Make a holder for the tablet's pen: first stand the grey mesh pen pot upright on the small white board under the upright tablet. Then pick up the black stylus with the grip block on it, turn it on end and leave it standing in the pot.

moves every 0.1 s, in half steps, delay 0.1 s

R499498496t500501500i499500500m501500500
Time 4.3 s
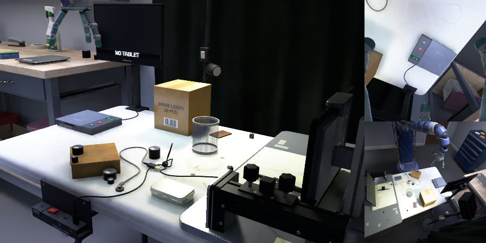C518 R420525521500600500417500556142t500418647i571541647m429541647e406451456

R501498496500502500500t500504501i495497502m505497502
R513498493501508499500t500511504i486492505m514492505e497518500
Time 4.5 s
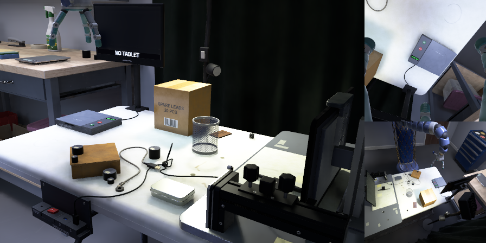C518 R420525521500600500417500556142t500420647i569540647m431540647e406451456

R533498488503518497500t500504500i497498500m503498500
R555500482506528497500i500500498m500500498
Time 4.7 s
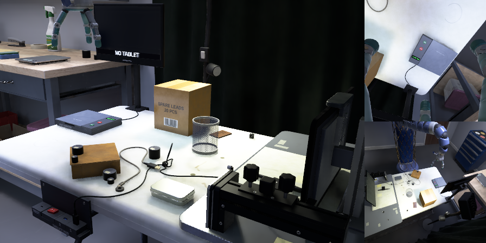C518 R421524521500600501419500559129t500426649i562536650m438536650e406454456

R577504478507538496500t500498498
R589502477509544494500t500505501i493496501m507496501
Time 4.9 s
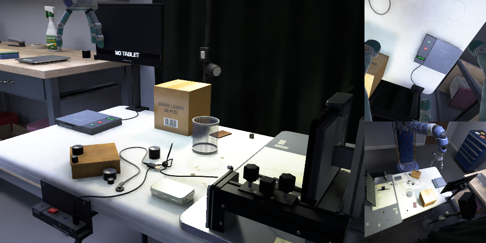C518 R427525520501600503425499567134t500424647i565537647m435537647e408459454

R591504476509546494500t500521503i473484503m527484503
R591502476509546494500t500499499i501501499m499501499
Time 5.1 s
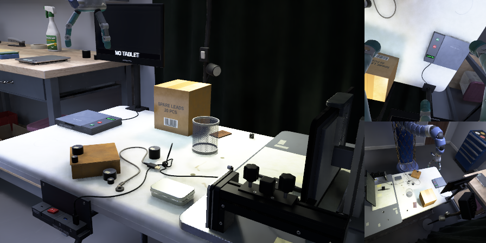C518 R435525518503600504435499576117t500431649i557533649m443533649e412463453

R594500476510548496500
R594500476510548496500t500488497
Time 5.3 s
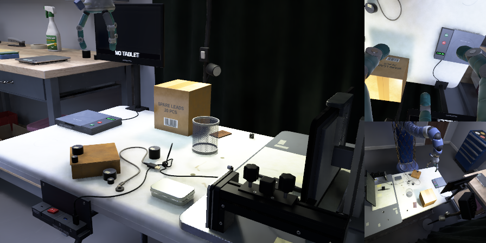C518 R442525516505600507445497584121t500429648i558534649m442534649e415465451

R594504476510548499500e507426485
R595504474510546499500e506420486
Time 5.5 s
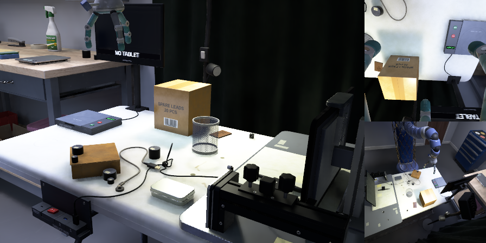C518 R450526515507599509456495590133t500425647i564537647m436537647e419465449

R592504471511548500500
R598504466514552500500i501500500m499500500
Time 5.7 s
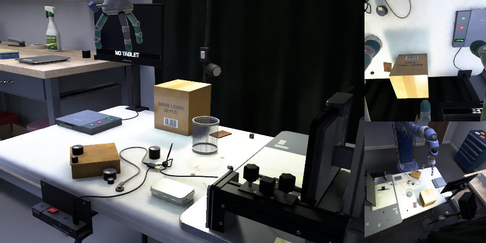C518 R458526514508599510467493594134t500425647i565538647m435538647e419458448

R599506464513552499500
R597502470513548499500
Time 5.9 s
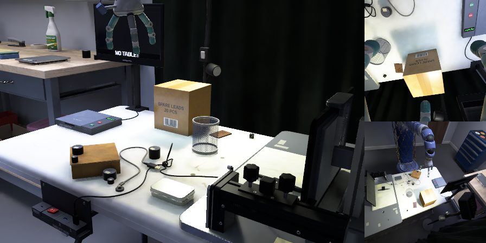C518 R466526510509599513482489598135t500424647i565538646m435538647e423456446

R594502473513546499500
R595502471514546500500
